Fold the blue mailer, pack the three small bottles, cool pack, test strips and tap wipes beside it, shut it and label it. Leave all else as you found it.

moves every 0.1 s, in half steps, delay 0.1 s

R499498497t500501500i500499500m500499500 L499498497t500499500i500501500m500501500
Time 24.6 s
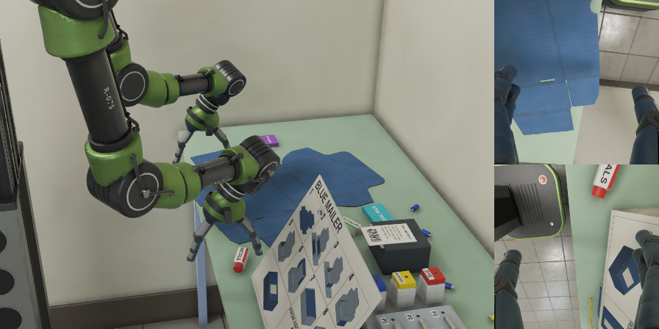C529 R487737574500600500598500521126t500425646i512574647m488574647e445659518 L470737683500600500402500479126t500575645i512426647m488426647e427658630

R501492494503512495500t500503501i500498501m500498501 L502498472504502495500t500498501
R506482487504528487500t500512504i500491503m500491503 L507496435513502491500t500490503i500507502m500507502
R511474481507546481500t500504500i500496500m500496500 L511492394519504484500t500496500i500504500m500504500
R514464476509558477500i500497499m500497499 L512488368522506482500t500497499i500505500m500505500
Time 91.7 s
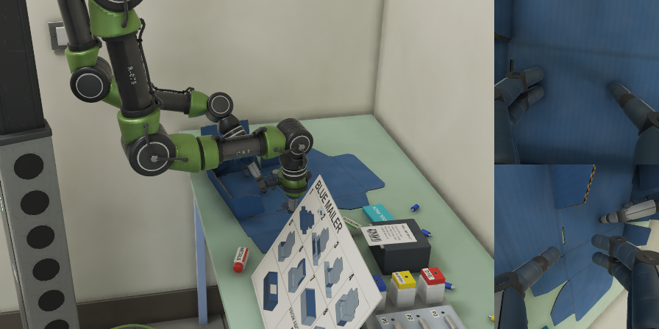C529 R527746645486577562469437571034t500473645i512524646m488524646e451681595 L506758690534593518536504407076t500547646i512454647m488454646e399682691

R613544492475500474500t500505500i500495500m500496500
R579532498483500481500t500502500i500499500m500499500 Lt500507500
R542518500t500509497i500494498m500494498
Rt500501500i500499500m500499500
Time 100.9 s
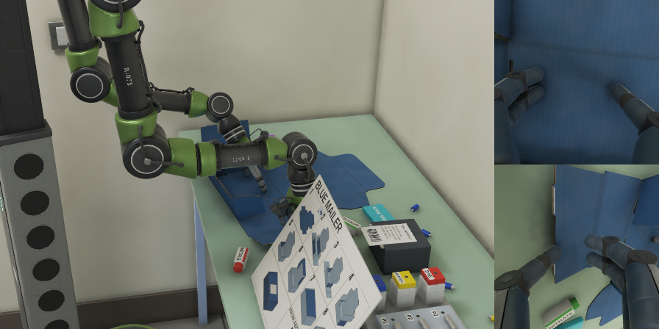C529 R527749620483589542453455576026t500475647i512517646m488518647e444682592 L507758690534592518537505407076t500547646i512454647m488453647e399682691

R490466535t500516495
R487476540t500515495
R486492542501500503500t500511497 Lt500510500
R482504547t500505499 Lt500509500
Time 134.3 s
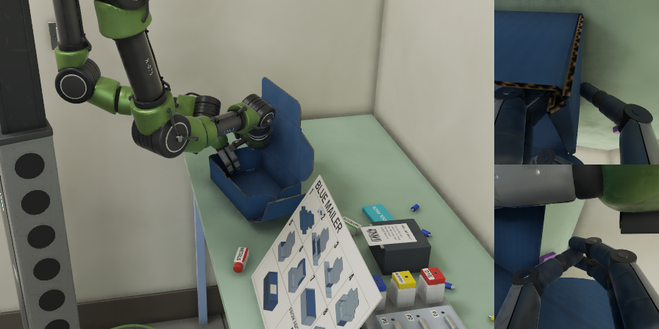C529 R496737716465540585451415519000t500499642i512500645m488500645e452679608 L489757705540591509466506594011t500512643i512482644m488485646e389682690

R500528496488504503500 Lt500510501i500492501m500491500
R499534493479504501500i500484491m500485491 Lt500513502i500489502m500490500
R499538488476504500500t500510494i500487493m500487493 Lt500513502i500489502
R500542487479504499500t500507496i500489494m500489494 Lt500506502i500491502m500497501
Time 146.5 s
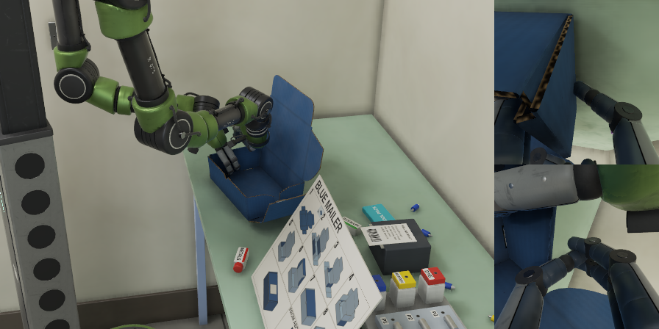C529 R496738715470553579452420535000t500505639i512499644m488499644e452679610 L488757707540591509466506594004t500503644i512481646m488483646e388682690

R506522487491488505500t500508495 L508502484498490499500
R506528487491488505500t500507496i500490494m500490494 L508502488501488498500
R503530488491492505500i500490495m500490495 L505500494
R503534490t500504498i500490495m500490495 L502500496
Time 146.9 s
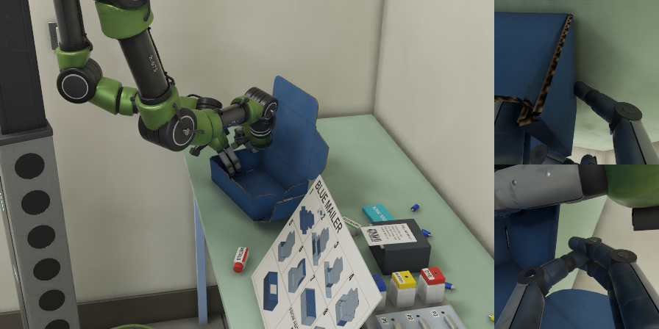C529 R497740714464556575451420536000t500507638i512501645m488501645e455678613 L489758705540591511460506592004t500504644i512482646m488483646e391682690

R502536492494500504500t500501500i500491496m500491496 L501498498500498500500t500493497i500507497m500509496
R501536494496502503500t500497502i500493497m500493497 Lt500499500i500501500m500502500
R499536493t500492504i500496498m500496498 L501498498t500501500i500499500m500499500
R499536493499502502500t500488506i500498500m500498500 L503500499t500501499i500498500m500498500
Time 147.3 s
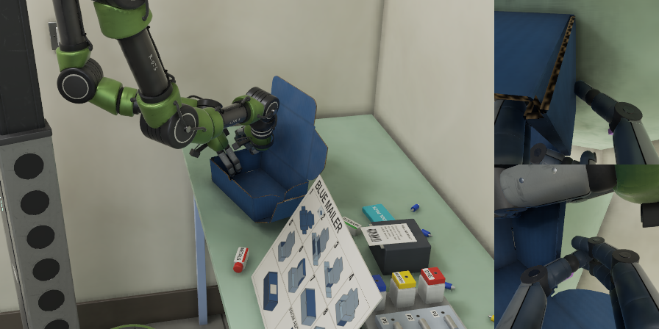C529 R498741714465558574451422538000t500510638i512504646m488504646e456677614 L489758705540591512460506591007t500505645i512481646m488482646e392682690

R499536493501502503500t500489505i500495499m500495499 Lt500500499
R499536493501502503500t500491504i500493498m500493498
R499536493t500485506i500497499m500497499 L504502502i500501500m500501500
Rt500484508i500498500m500498500 Li500504500m500503500
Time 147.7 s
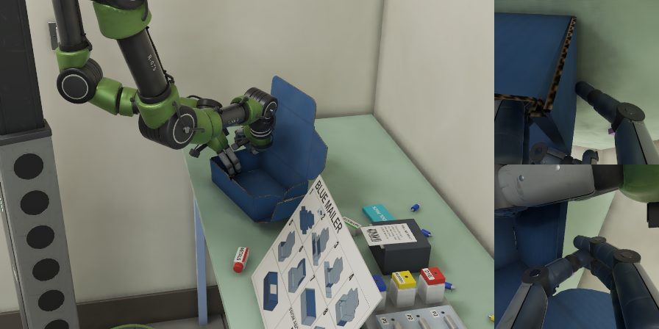C529 R498742714467558574451422539000t500511638i512505647m488505647e455677614 L489758705540591512460506591009t500506644i512480646m488481646e392682690

R497536492t500485507i500497499m500497499 Li500506500m500506500
Rt500487506i500495498m500495498 Li500506500
R497536492t500483508i500498500m500498500 Li500507499m500505499
Rt500485506i500497499m500497499 Lt500498499i500507499m500505499
Ri500496499m500496499 Lm500506499
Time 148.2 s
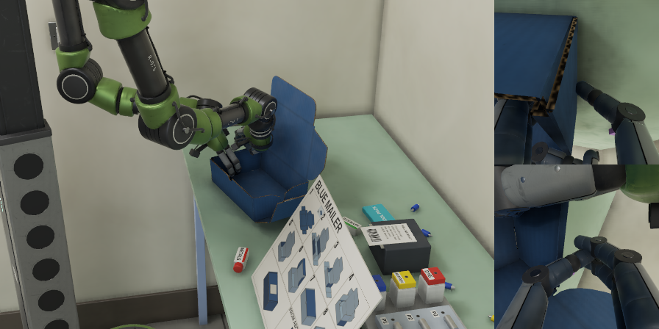C529 R498742713468558574451422539000t500511638i512506647m488506647e455677614 L489758704541591511460506591006t500507644i512483646m488484646e392682690

Rt500483507i500497499m500497499 Li500507498m500506498
R497536492502500505500t500488506i500493498m500493498 Li500508498m500506498
Rt500489505 Lt500497498i500508497
Lt500496498i500509497m500507498
Rt500485507i500496499m500496499
Lm500507497
Lt500495498i500510496m500507497
Rt500484507i500497499 Lm500508497
Rm500497499 Li500511496
Rt500485507i500496499m500496499 Lt500494498m500508497
Rt500487506i500494498m500494498 Li500511496
R497536492 Lm500509497
Lt500493497i500512495m500509496
Rt500487506
Li500513495
Lm500510496
Lt500492497
Li500514494
hold
Lt500492496
Li500515494m500511496
Lt500491496
Li500516493
Lt500491496m500511495
Lm500512495
hold
Lt500490495i500517492
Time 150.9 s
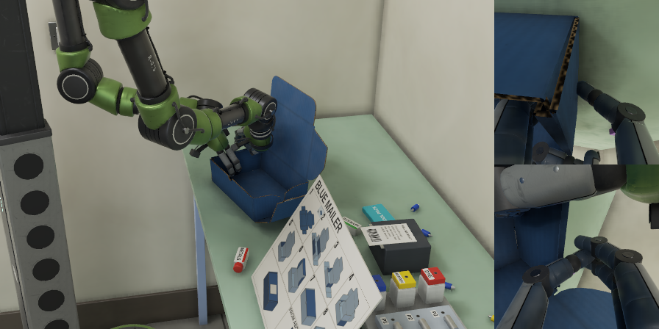C529 R498742713468558575451422539000t500512638i512506646m488506647e455678613 L489758704541591511460507591004t500507644i512486646m488486646e392682690

hold
Lm500512495
L500502504i500518492m500513495
hold
Lt500489495
hold
Li500519492
hold
Lm500514494
Lt500488494i500519491
hold
Li500520491
Lt500487494
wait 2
Lm500515494
Li500521490
R498530490501496503500 L504502502500498500500t500492497i500510497m500508498
R498518486503490499500 L506502496500494500500t500487493i500512496m500511496
R500506482504486497500 L508504493499492502500t500479487i500518492m500518492
R499492484508488497500t500488505 L508506493
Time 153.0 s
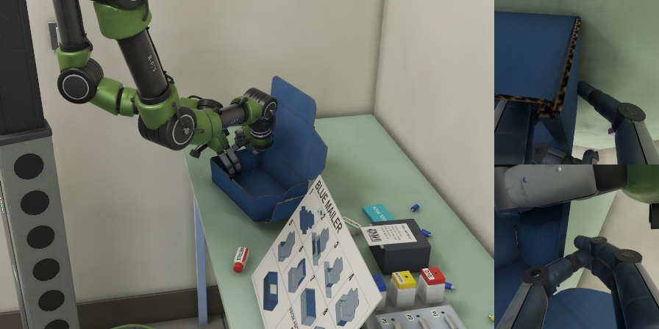C529 R498742713466559574448423537000t500509639i512505646m488505646e455678613 L489758704540591512457507590004t500507644i512486646m488486646e392682690

R498474486511492501500t500491504i500494498m500494498 L507508495500496500500t500478487i500518492
R498454490515496505500t500495502i500493497m500493497 L504510495498498499500t500478487i500519492m500519492
R509444477516516521500t500496502i500496498m500496498 L499512497496500498500
R522452450513542546500t500491504i500502500m500502500 L496512498495502497500
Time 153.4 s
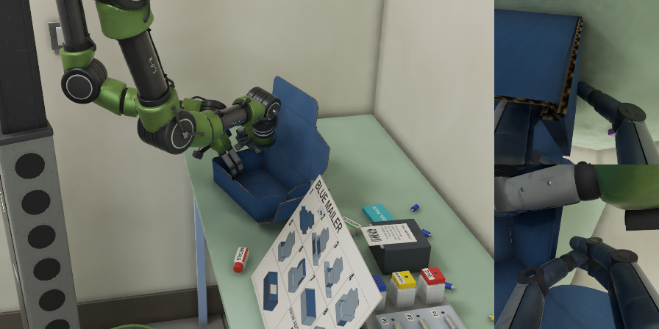C529 R499736711464553577450420532000t500505640i512501645m488501645e453679609 L491758703540591512456508589003t500506644i512486646m488486646e393682690

R536462420510564562500t500484505i500509501m500509501 L496514500495502497500
R544466395504572566500t500481505i500512501m500512501 L496512500495504497500
R544464377496570560500t500482506i500511502 L496512500494504499500
R539460368488568552500t500480507i500513503m500513503
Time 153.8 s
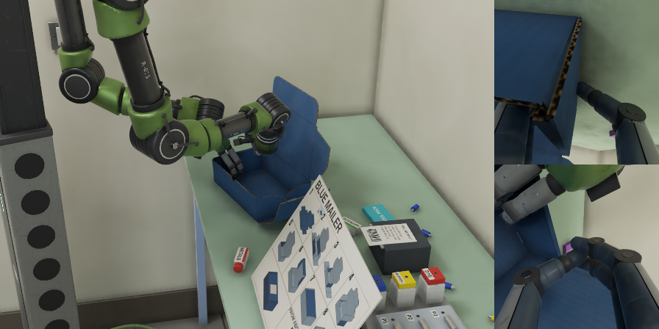C529 R506730696479541589493409540000t500497641i512506645m488506645e449681600 L491758704542590509458511590003t500506643i512486646m488486646e392682690

R535460362485566546500t500485505i500510502m500510502
R534458355481566540500t500492501i500507500m500507500
R532462349479566534500t500493500i500507500m500507500
R532464345478568532500 L496512498500500500500
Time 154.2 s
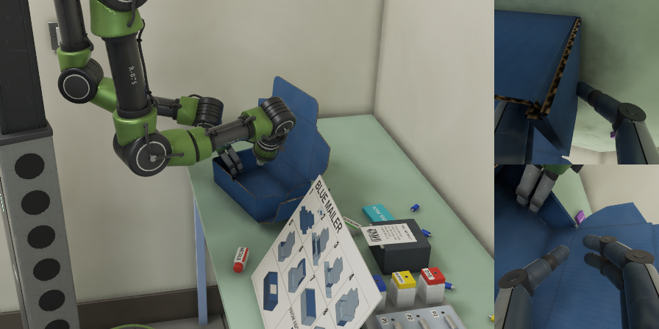C529 R512723673502547588530415544019t500481645i512517646m488517646e440682592 L491758704543590507458512590003t500506643i512486646m488486646e391682690

R531470344477570529500t500494500i500506500m500506500
R529476343478570527500
R528484345479572525500t500495500i500506500m500506500
R526494348482574524500i500504500m500504500 Lt500479488m500520491
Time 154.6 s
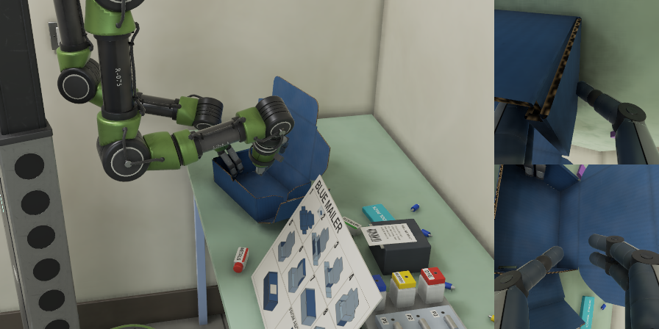C529 R517720651523557579555426538030t500476645i512523647m488523646e433682589 L491758704543590508458513590003t500506643i512486646m488486646e391682690

R523508356482574524500t500495500i500505500m500505500
R520522365484574524500
R512540382485572526500t500495500i500505500m500505500
R505560402487568532500
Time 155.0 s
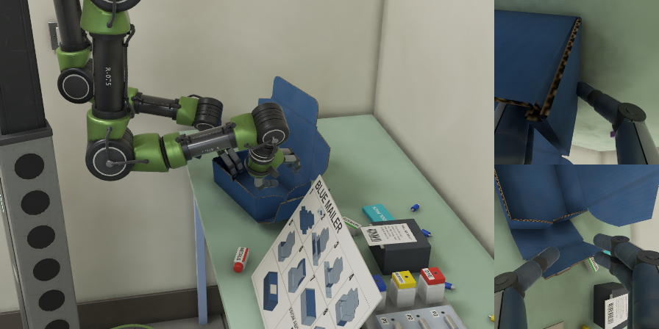C529 R522722625545569557578439513041t500470646i512528647m488528647e425682589 L491758704543590508458513590003t500506643i512486646m488486646e391682690

R494576433489562537500t500495500i500506500m500505500
R486586464493554543500i500504500m500504500
R478584494494544544500
R473572518494534539500
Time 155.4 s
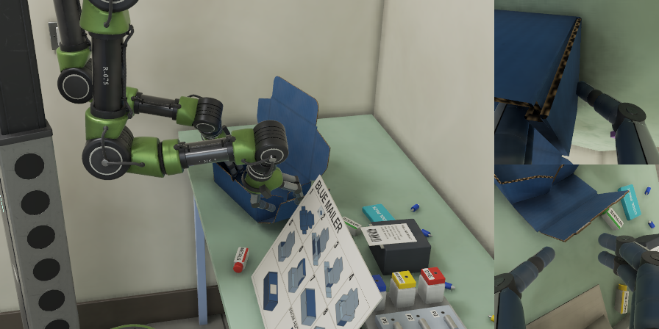C529 R521733616544580540589455491050t500466645i512533647m488533647e425682590 L491758704543590508458513590003t500506643i512486646m488486646e391682690

R476550526494522531500
R484528519
hold
hold
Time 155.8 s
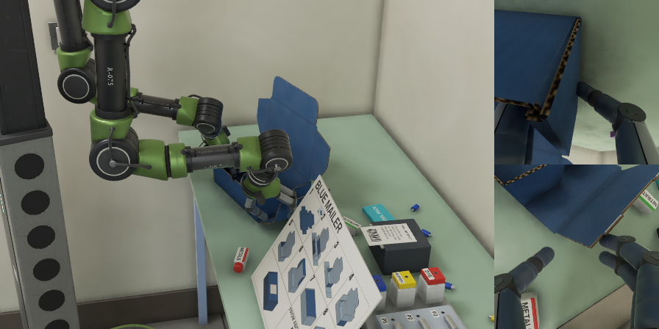C529 R517742619535588533593470481051t500465645i512533647m488533646e428682590 L491758704543590508458513590003t500506643i512486646m488486646e391682690

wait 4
R501500503
hold
hold
hold
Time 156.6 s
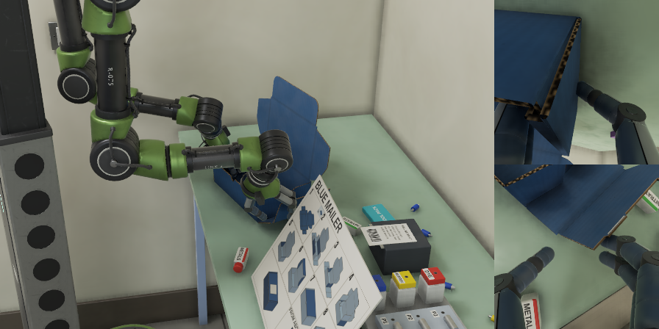C529 R517742620535588533593470481051t500465645i512533647m488533646e428682590 L491758704543590508458513590003t500506643i512486646m488486646e391682690

R509512504499480497500t500501500i500499500
R514522507497460492500m500499500
R512516512497444483500
R500500513498438477500i500501500m500499500 Lt500480489i500520491m500521490
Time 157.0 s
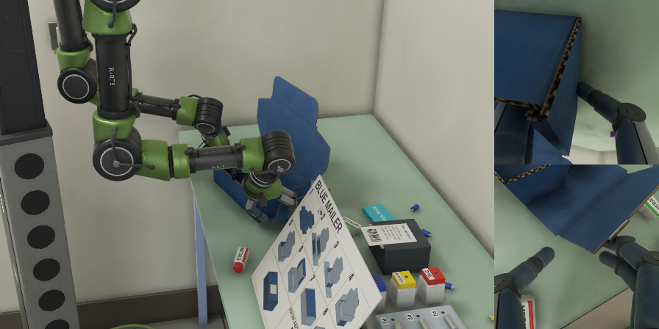C529 R518744620533587536594467493050t500466645i512533647m488533646e432682590 L491758704543590508458513590003t500506643i512486646m488486646e391682690

R490482515498436472500i500501500m500501500
R483472516496438471500t500497500i500503500m500503500
R482472518496440471500
R482478520496442471500t500496500i500503500m500504500
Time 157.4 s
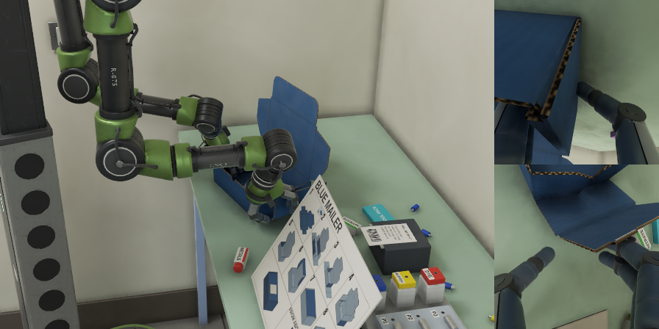C529 R517741623531583547585454525052t500465645i512535647m488534646e429682589 L491758704543590508458513590003t500506643i512486646m488486646e391682690

R482482523496444471500t500497500i500503500
R483484527494442471500t500496500i500504500m500504500
R478486536490436471500t500493500i500509500m500507500
R477488549486426469500t500496500i500506500m500504500
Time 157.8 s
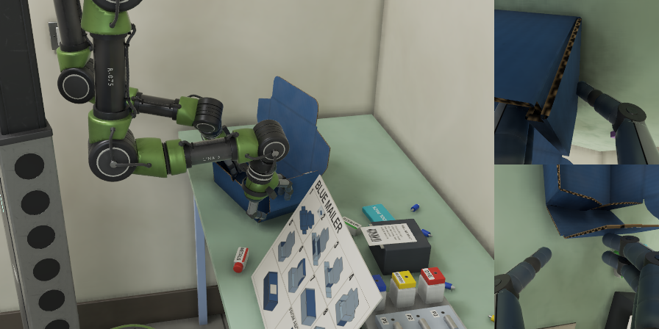C529 R515738627528579554564443551061t500461645i512538647m488538646e426682588 L491758704543590508458513590003t500506643i512486646m488486646e391682690

R473496560483420470500t500490500i500514499m500510500
R476504564483418470500t500496500i500508500m500504500
R487512556491426469500t500496500i500508500m500504500
R501516545498434468500t500505500i500497500m500495500
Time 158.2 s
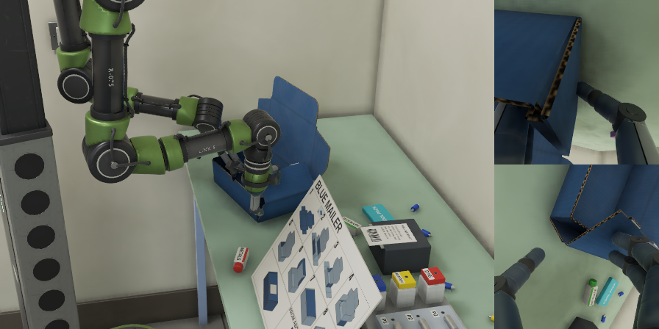C529 R511738637517581557526441576078t500453646i512550646m488546647e426682586 L491758704543590508458513590003t500506643i512486646m488486646e391682690

R513516537506444469500
R518514537509452471500t500508500i500488500m500491500
R514516540505460476500t500505500i500487500m500495500
R510518540494468480500t500508500i500488500m500492500
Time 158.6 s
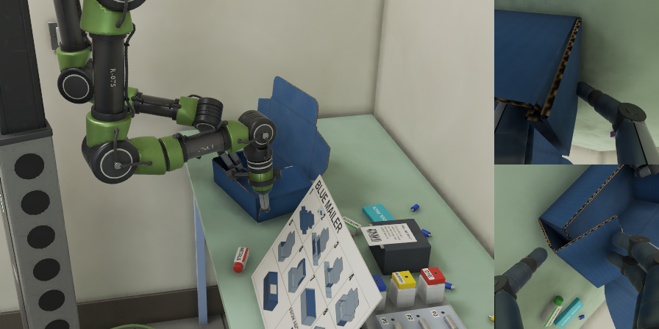C529 R512740644511577563491437578066t500459646i512544646m488539647e427682586 L491758704543590508458513590003t500506643i512486646m488486646e391682690

R508522535477476482500t500505500i500489500m500495500
R509524528461482484500t500499500m500492500
R512524521448490484500i500501500m500495500
R512524517440494482500i500503500m500495500
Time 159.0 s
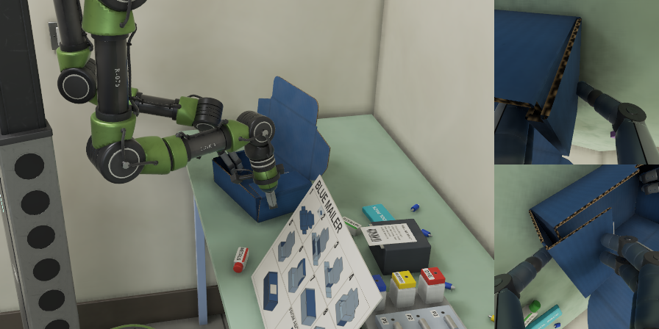C529 R513743648510582557476446581054t500463646i512534647m488534647e430682586 L491758704543590508458513590003t500506643i512486646m488486646e391682690

R514522513439498480500t500499500i500503500m500495500
R512522512443500479500t500501500i500499500m500499500
R508514511453500482500t500507499i500495500m500495499
R506512505462500486500
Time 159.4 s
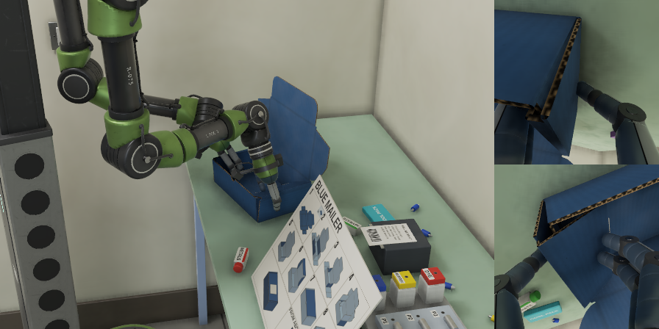C529 R516747651519595526469481593057t500461646i512537646m488533647e439682593 L491758704543590508458513590003t500506643i512486646m488486646e391682690

R509518504469496490500t500505499
R514528502475494492500
R515528501483490494500 Lt500481490
R513518500490486497500
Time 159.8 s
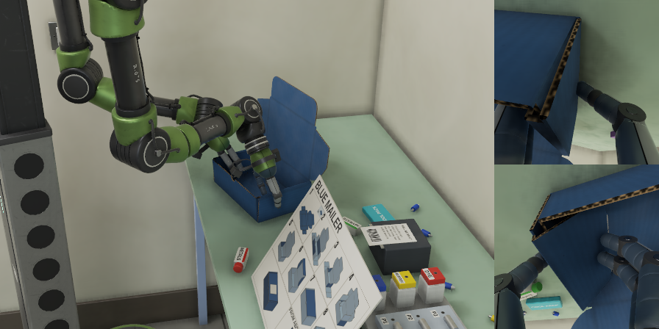C529 R517750651524596511466498594048t500467645i512533647m488530646e443682597 L491758704543590508458513590003t500506643i512486646m488486646e391682690

R513516500496482498500t500503500i500495499m500493499
R517518502500478500500m500494500
R517516502503480499500t500503500i500496500
R511512501503486499500t500503500i500496500m500495500
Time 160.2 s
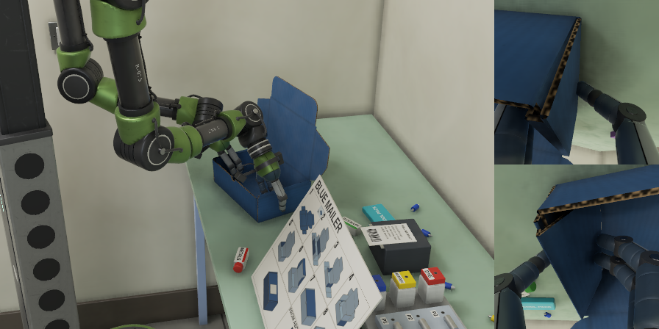C529 R519753652524597511456500590041t500469645i512529646m488526646e443682598 L491758704543590507458513590003t500506643i512486646m488486646e391682690

R506506496505492498500
R503504495505496498500t500502500
R503504495506498496500
R503504495
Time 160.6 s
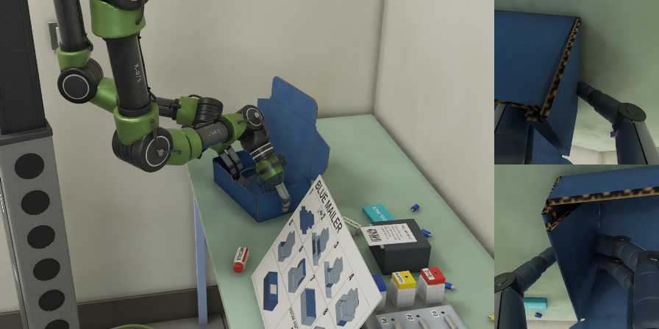C529 R520753652524596515451498587038t500472645i512528646m488525646e442682596 L491758704543590507458513590003t500506643i512486646m488486646e391682690

R501504494504500495500
R503506493504500495500
R502506492507500495500
R502504492507500495500
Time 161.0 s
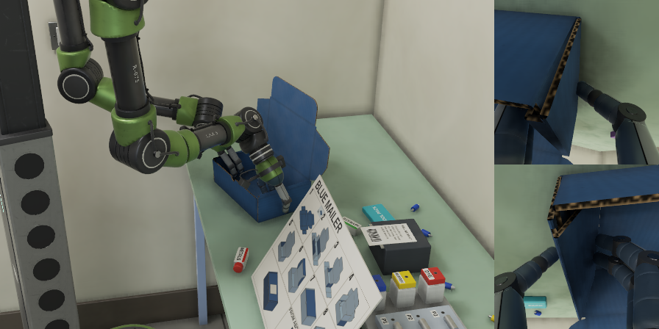C529 R521754652526595518451497587038t500472645i512528646m488525646e440682594 L491758704543590507458513590003t500506643i512486646m488486646e391682690

R501506494507500495500t500501499m500495499
R501508494505500494500t500502500i500496500m500494499
R501508494505500494500t500503499i500495499m500493498 Lm500522489
Ri500494499m500492498
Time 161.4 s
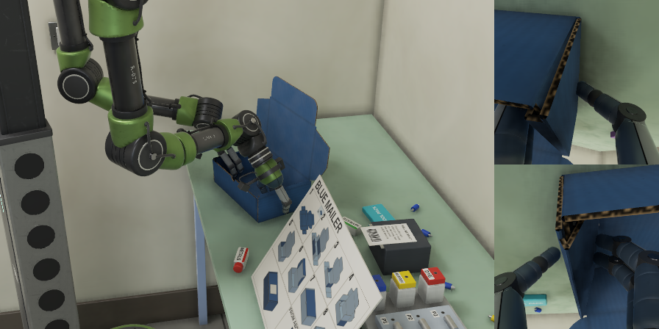C529 R521754651528593522450495586037t500473644i512529646m488525646e438682592 L491758703543590507458513590003t500506643i512486646m488486646e391682690

R500504496502502496500t500503499i500494499
Rt500503499i500494499m500492498
R502504496501500498500t500506499i500491499m500489498
Rt500506499i500490499m500488498
